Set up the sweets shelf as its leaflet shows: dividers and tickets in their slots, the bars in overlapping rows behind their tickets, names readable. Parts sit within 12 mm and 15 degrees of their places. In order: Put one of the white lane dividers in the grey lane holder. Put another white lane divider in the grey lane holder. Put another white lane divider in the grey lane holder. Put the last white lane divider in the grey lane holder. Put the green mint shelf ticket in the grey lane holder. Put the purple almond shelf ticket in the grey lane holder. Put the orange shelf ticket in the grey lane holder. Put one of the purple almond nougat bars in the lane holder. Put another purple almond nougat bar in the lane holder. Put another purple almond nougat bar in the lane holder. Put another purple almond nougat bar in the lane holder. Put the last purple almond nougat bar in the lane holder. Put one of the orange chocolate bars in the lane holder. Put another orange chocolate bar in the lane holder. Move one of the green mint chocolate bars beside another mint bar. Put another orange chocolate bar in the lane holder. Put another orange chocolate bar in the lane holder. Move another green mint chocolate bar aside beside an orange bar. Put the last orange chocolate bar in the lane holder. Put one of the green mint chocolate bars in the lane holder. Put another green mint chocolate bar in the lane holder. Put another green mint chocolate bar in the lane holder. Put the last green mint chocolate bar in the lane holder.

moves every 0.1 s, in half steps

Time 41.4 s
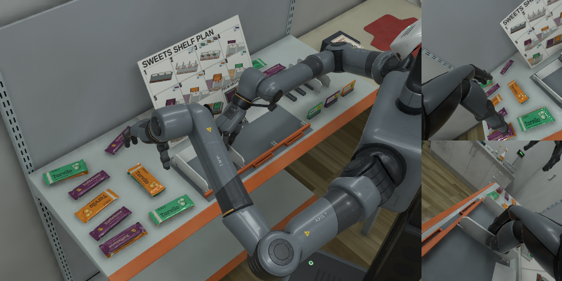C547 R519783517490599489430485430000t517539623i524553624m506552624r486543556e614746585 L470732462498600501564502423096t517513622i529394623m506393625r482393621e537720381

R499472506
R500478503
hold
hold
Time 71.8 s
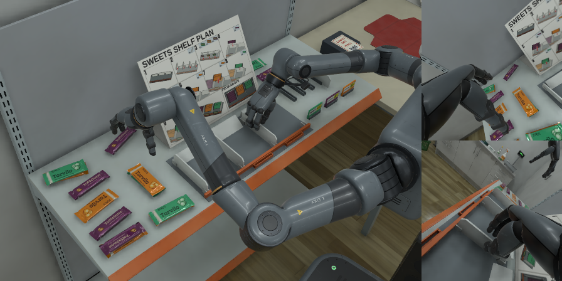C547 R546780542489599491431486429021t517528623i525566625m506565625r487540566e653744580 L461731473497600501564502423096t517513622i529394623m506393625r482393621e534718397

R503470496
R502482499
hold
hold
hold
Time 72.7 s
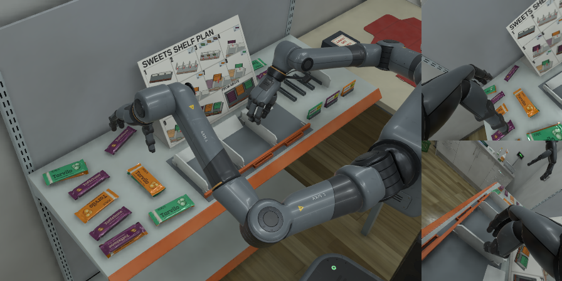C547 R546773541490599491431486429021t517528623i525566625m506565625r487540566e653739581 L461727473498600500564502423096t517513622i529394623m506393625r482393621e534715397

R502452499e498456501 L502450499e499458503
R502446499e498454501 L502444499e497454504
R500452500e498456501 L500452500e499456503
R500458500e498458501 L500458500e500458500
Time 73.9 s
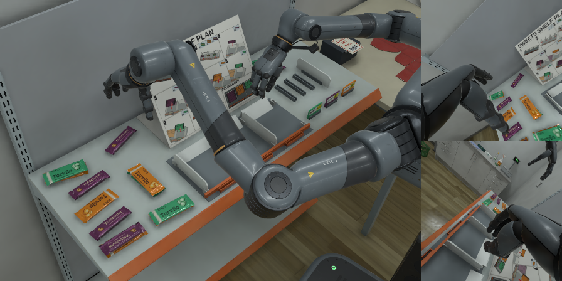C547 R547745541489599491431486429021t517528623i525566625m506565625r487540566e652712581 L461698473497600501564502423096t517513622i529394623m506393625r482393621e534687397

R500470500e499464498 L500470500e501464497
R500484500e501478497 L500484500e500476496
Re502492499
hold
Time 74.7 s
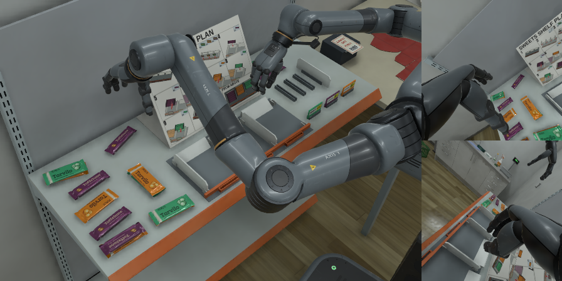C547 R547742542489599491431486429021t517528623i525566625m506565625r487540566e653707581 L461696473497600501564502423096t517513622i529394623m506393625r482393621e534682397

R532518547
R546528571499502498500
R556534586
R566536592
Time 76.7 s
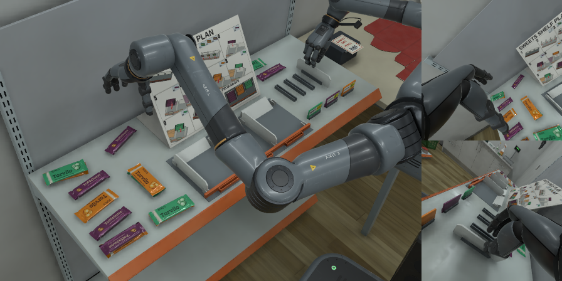C547 R603776620493599492428489432021t517528623i525566625m506565625r487540566e682706581 L461695473497600501564502423096t517513622i529394623m506393625r482393621e534682397

hold
hold
hold
R502520499
R504538498503498501500
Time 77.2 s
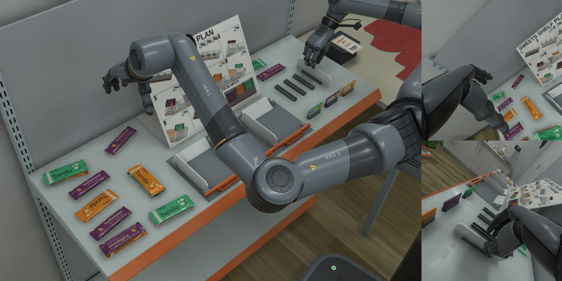C547 R603778619493599492428490432021t517528623i525566625m506565625r487540566e682707581 L461695473497600501564502423096t517513622i529394623m506393625r482393621e534682397

R504544498
R503538501500500500500
R503524501
hold
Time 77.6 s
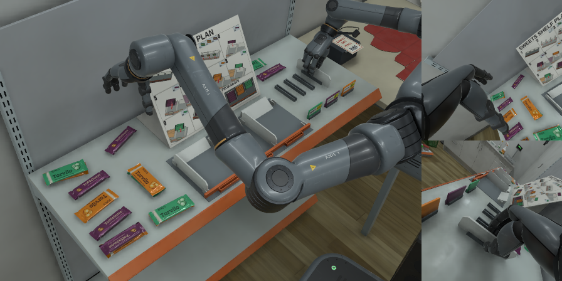C547 R603785619493599493428490431021t517528623i525566625m506565625r487540566e680710580 L461695473497600501564502423096t517513622i529394623m506393625r482393621e534682397

R500500500
hold
Rt500501501i500497500m500497500
Rt500504501i500495500m500495500
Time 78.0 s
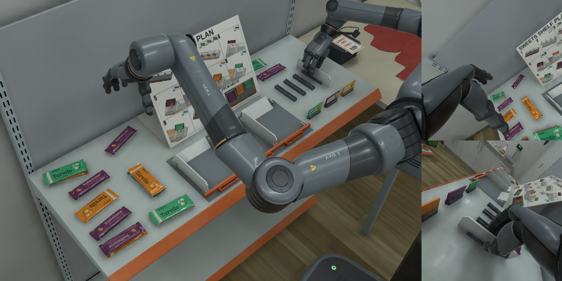C547 R603785619493599493428490431019t517529624i525564625m506564625r487540566e680710580 L461695473497600501564502423096t517513622i529394623m506393625r482393621e534682397

Rt500504500i500495500m500495500
Rt500506500i499495500m500494500
Rt500506500i499495500m500494500
Ri499494500m500494500
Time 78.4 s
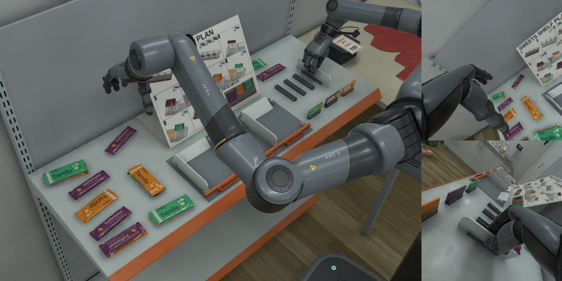C547 R603785620493599493428490431005t517535624i524558625m506556625r487540566e680710580 L461695473497600501564502423096t517513622i529394623m506393625r482393621e534682397

Rt500505500i499494500m500494500
Rt500506500i499494500
Rt501506498i500497498m500497498
Rt502515494i499493497m500494496r500500498
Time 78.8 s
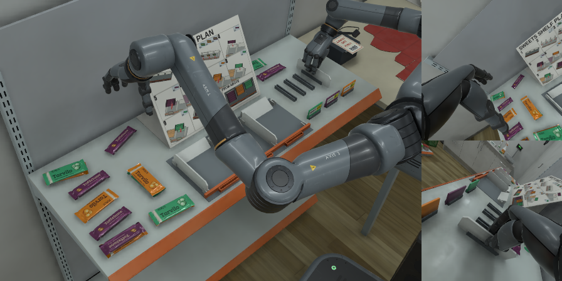C547 R603785619493599493428490431000t517537624i524554625m506553625r487540566e680710580 L461695473497600501564502423096t517513622i529394623m506393625r482393621e534682397

Rt503524489i499489494m500489493r500500497
Rt503526488i499487494m500488493
R500494500i499486494r500500497
R500474500r500500497
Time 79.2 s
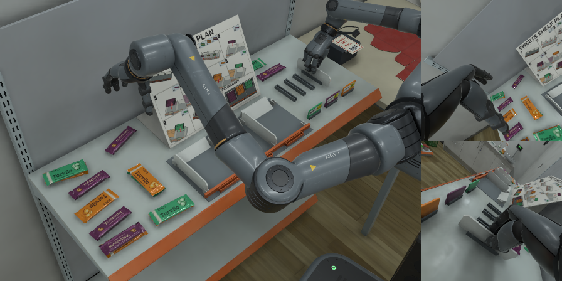C547 R603784620493599493428490431000t516539623i524554625m506553624r487540563e680710580 L461695473497600501564502423096t517513622i529394623m506393625r482393621e534682397

R496456500t504524489m500488493
R473456491r500500497e501480506
R443464479501500502500e481488507
R412474461e466500503
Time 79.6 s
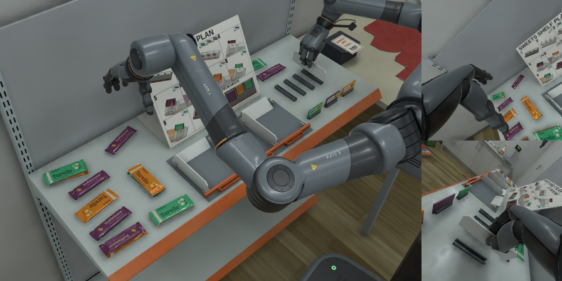C547 R595775617492599493428490432000t517539623i524554625m506553624r487540559e680707581 L461695473497600501564502423096t517513622i529394623m506393625r482393621e534682397

R394482439503500501500m500488494r500501498e459508503
R407490412 L499502498
R436494389504502503500
R462502369r500501499
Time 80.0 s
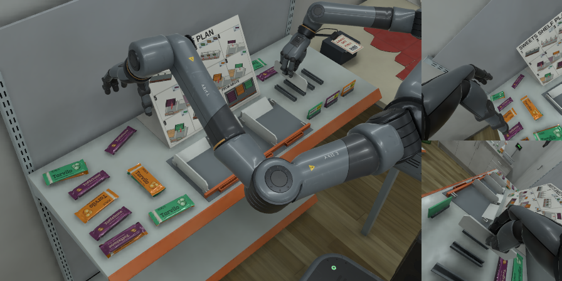C547 R578774600492600495428491432000t517539623i524554625m506553624r487541558e675709581 L460696473498600500564502423096t517513622i529394623m506393625r482393621e534682396

R478508361 L504496500
R486512373e521510492
R490514394501500502500
R493512423
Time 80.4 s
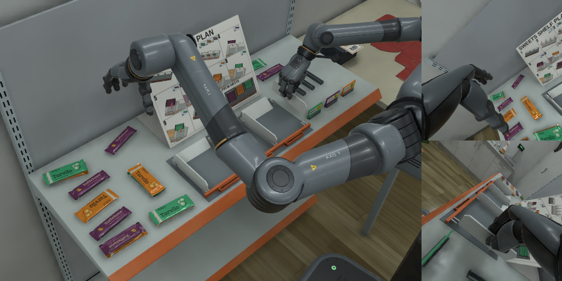C547 R574776573491600497427491432000t517539623i524554625m506553624r487542557e680711579 L461695473497600501564502423096t517513622i529394623m506393625r482393621e534682397

R495510449
R499506476
R501502493
hold
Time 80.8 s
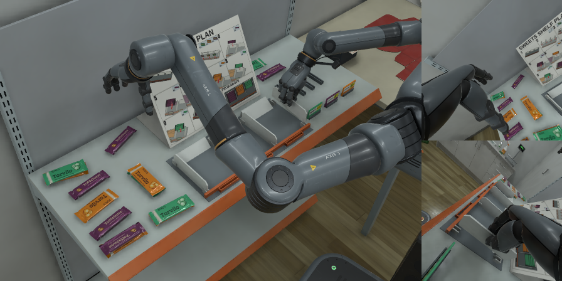C547 R574777566491600496427491432000t517539623i524554625m506553624r487542557e680713578 L461695473497600501564502423096t517513622i529394623m506393625r482393621e534682397

R500500500
R500500500501498502500
R504506500500496504500
R508512503497494508500
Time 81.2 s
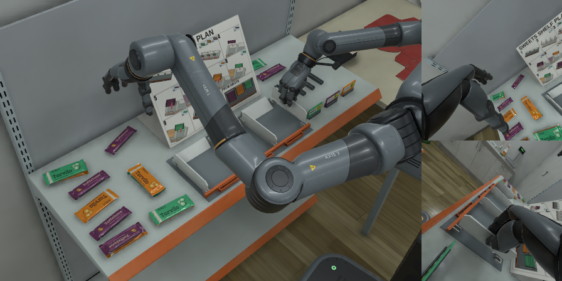C547 R574778566489599496429489430000t517539623i524554625m506553624r487542557e681713578 L461696473497600501564502423096t517513622i529394623m506393625r482393621e534682397

R508510503498494505500
hold
hold
hold
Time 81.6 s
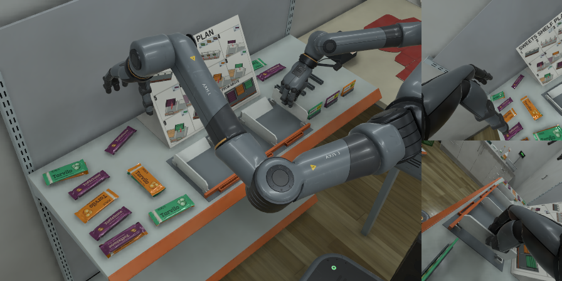C547 R574779566487599495431488429000t517539623i524554625m506553624r487542557e681714578 L461696473497600501564502423096t517513622i529394623m506393625r482393621e534682397

hold
hold
hold
R500504500500502500500
R500508500
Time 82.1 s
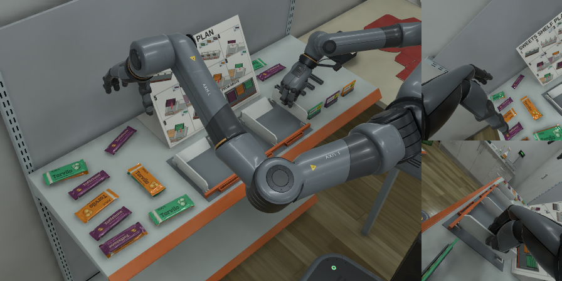C547 R574779566487599495430488429000t517539623i524554625m506553624r487542557e681714578 L461695473497600501564502423096t517513622i529394623m506393625r482393621e534682397

R500510500
R502508499
R504506498
R504506498
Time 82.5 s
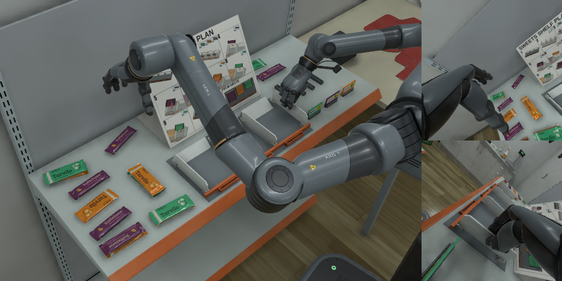C547 R575781566487599495430488430000t517539623i524554625m506553625r487542557e681715577 L461696473497600501564502423096t517513622i529394623m506393625r482393621e534682397

R502508499499500498500
R500510500496500497500
R499510503496500497500
R499512503496500497500
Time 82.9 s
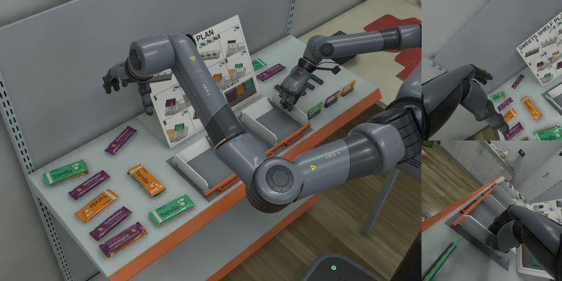C547 R575784566489599493430487430000t517539623i524554625m506553625r487542557e680715577 L461696473497600501564502423096t517513622i529394623m506393625r482393621e534682397

R498512501496500497500
R498510501498500496500
hold
hold
Rt503522491r500501499
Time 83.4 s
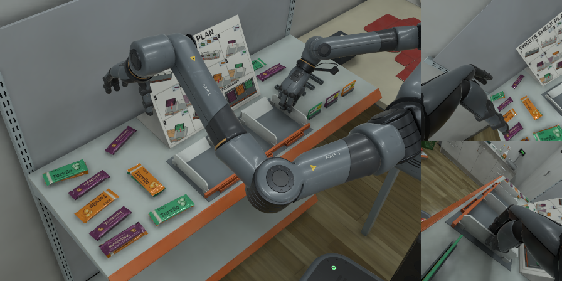C547 R575785566491599492430488430000t517539623i524554625m506553625r487542557e679716577 L461695473497600501564502423096t517513622i529394623m506393625r482393621e534682397

R501502502t501511496i499493497m500494497
Rt500499500i500501500m500500501r500499500
R503500501m500501500r500499501
Rt500499500i500502500m500502500
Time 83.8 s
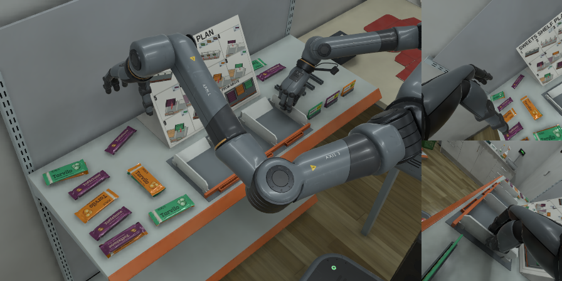C547 R575785566491599492430488430001t516537623i524556625m506554625r487542557e679716577 L461696473497600501564502423096t517513622i529394623m506393625r482393621e534682397

Rt500499500i500502500m500502499
Rt500497500i500503500m500503500
R500500500t500491500i501509500m500510500r500499504
Rr500499505
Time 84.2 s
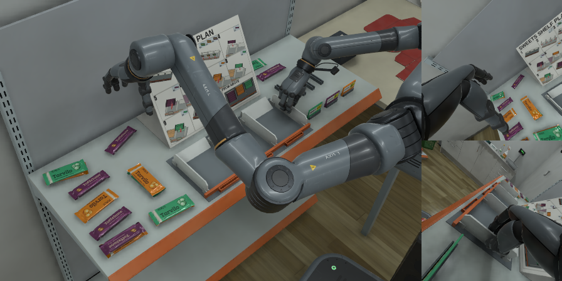C547 R575785566491599492430488430009t516533623i525560625m506559625r487542558e679716577 L461696473497600501564502423096t517513622i529394623m506393625r482393621e534682397

Rt500495500r500499505
Rr500499505
R500488500r500500504
R499466498r500500503
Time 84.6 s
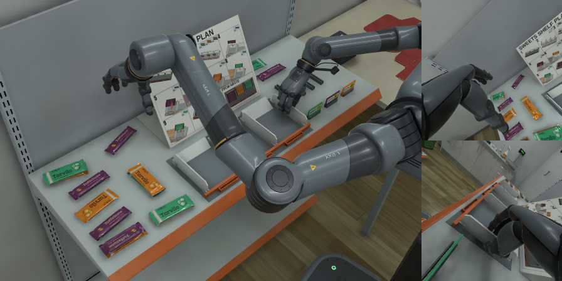C547 R575784566491599492430488430021t516528623i525566625m506565625r487540565e679716577 L461696473497600501564502423096t517513622i529394623m506393625r482393621e534682397

R504454498500502500500r500500502
R513462498499508498500
R530478501499520498500
R551490504499536498500
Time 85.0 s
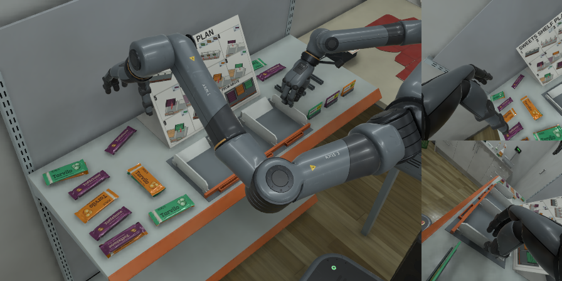C547 R577777566491599492426488433021t516528623i525566625m506565625r487540567e685712578 L461696473497600501564502423096t517513622i529394623m506393625r482393621e534682397

R561496506499552498500
R553500503499562498500
R538502499499566498500
R524502499499568498500
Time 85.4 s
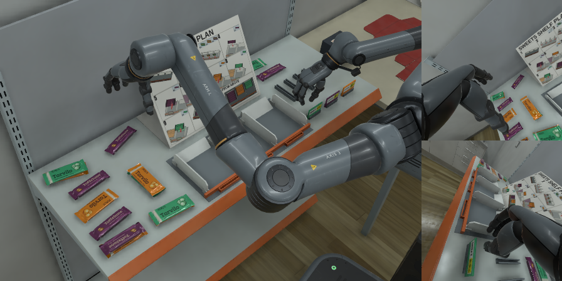C547 R590776568490599496404490474021t516528623i525566625m506565625r487540567e702708574 L461695473497600501564502423096t517513622i529394623m506393625r482393621e534682397

R515502499499568498500 L496502497
R516502501501570497500
R519502502502570499500 L500498500
R521500501502570499500 L503498501
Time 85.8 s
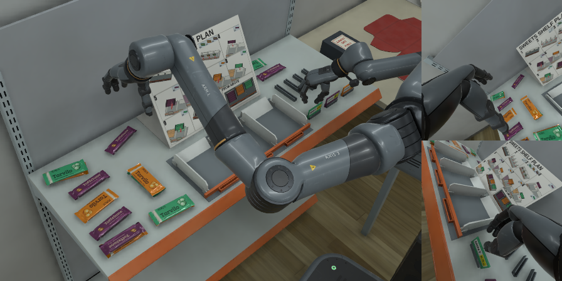C547 R595776567490600501404491525021t516528623i525566625m506565625r487540567e710721559 L461696473498600501564502423096t517513622i529394623m506393625r482393621e534682397

R519500502502568499500
R517500503502562499500
R513502503502552499500
R509504500502538499500
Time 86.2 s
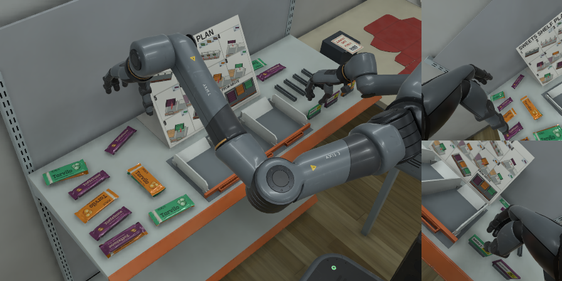C547 R599776567491599505424490565021t516528623i525566625m506565625r487540567e709734545 L461695473497600501564502423096t517513622i529394623m506393625r482393621e534682397

R506504499502524499500
hold
hold
hold
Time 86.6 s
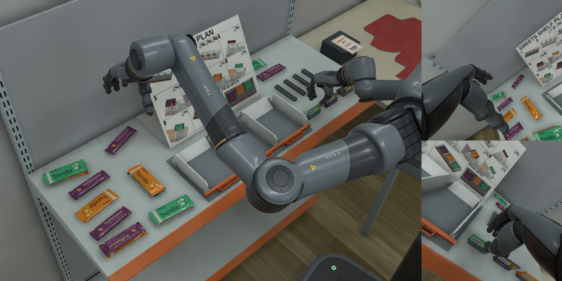C547 R600776567492599507432490572021t516528623i525566625m506565625r487540567e708737541 L461695473497600501564502423096t517513622i529394623m506393625r482393621e534682397

R500500500500502500500
hold
R500500500
R500510500
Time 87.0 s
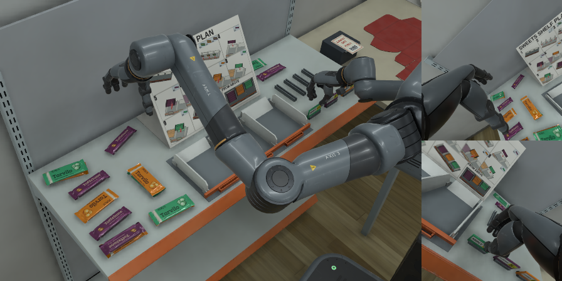C547 R600776567492599507432490573021t516528623i525566625m506565625r487540567e708737541 L461696473497600501564502423096t517513622i529394623m506393625r482393621e534682397

R500530500
R503542501501500497500
R501540502
R500528500
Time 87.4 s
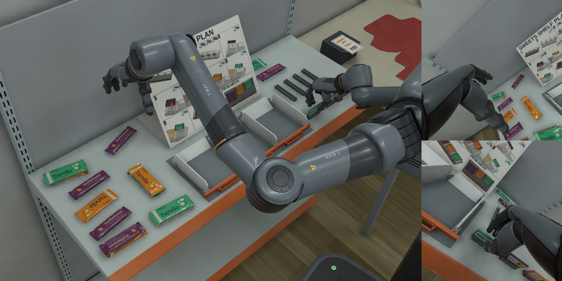C547 R600785567494600507432490573021t516528623i525566625m506565625r487540567e707738539 L461695473497600501564502423096t517513622i529394623m506393625r482393621e534682396

hold
R500502500
R500500500
hold
Rt500505500i499494500m500494500
hold
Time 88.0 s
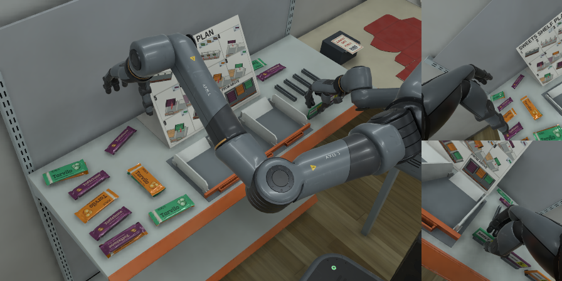C547 R600785567493600507432490573020t516528623i525565625m506565625r487540567e707738539 L461695473497600501564502423096t517513622i529394623m506393625r482393621e534682396

Ri499494500m500494500
Rt500504500i499494499m500494499
Rt500504500i499494499m500494499
Rt500504500i499494500m500495500
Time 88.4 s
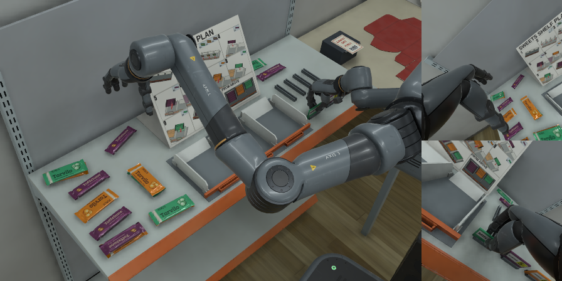C547 R600785567493600507432490573005t516535623i524556624m506556624r487540567e707738539 L461695473497600501564502423096t517513622i529394623m506393625r482393621e534682397

Rt500504500m500496500
Rt501503499i500499499m500499499
Rt502513495i500495497m500496497r500500498
Rt503522491i499491495m500492495r500500497
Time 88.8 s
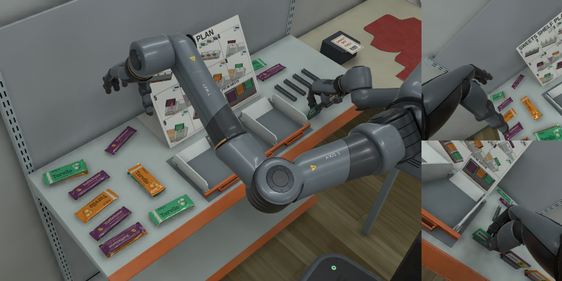C547 R600785567493600507432490573001t517536624i524554625m506554624r487540567e707738539 L461695473497600501564502423096t517513622i529394623m506393625r482393621e534682397

R500490500t503524490i499488495m500489494
R500468500r500500497
R492450497t503522491r500500497e493496517
R476440487i499487495r500500497
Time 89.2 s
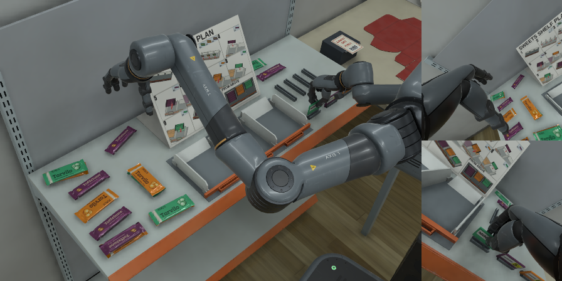C547 R600779567493599507432490573000t517539623i524554624m506553624r487540562e707738540 L461695473497600501564502423096t517513622i529394623m506393625r482393621e534682397

R453440472503500496500r500500497
R430442454503500492500
R423460435504500491500r500501497
R434494412504500491500e404532492
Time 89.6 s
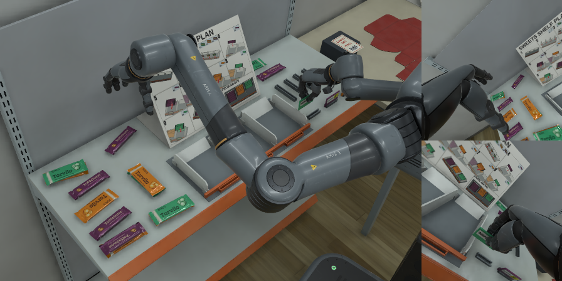C547 R587768558497599510432491573000t517539623i524554624m506553624r487541559e689744543 L461695473497600500564502423096t517513622i529394623m506393625r482393621e534682396

R454522402503500492500e429526477
R473536409502500495500i499487494r500501499e454520469
R484542428
R488538453501498497500
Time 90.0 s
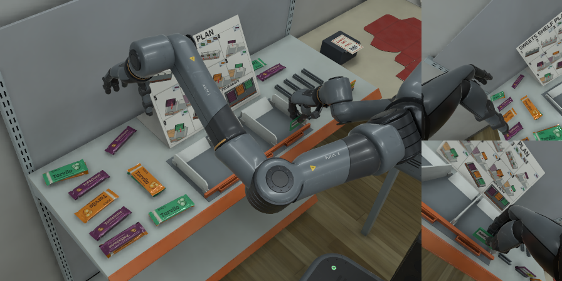C547 R580774539502599512432493573000t517539623i524554624m506553624r487542557e678749537 L461695473497600501564502423096t517513622i529394623m506393625r482393621e534682397

R491528473
hold
hold
hold
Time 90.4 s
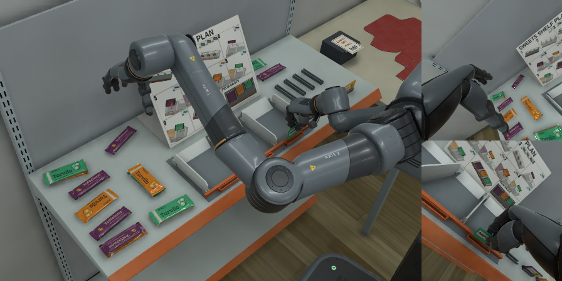C547 R578778535503599512431493572000t517539623i524554624m506553624r487542557e676750536 L461696473497600501564502423096t517513622i529394623m506393625r482393621e534682397

R502500499
hold
hold
R500504500503498501500
